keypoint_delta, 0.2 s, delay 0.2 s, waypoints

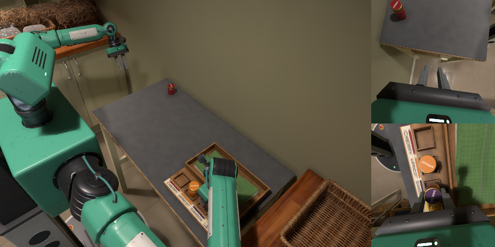R 102 792 415, -9 99 10, 76 1 66, 41. L -331 734 1172, 28 90 -33, -77 0 -64, 22. Base. Camera 863, 2 71 71, 100 -3 0

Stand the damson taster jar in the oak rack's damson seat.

R500520500507500508490500493 L500500500 B500500500
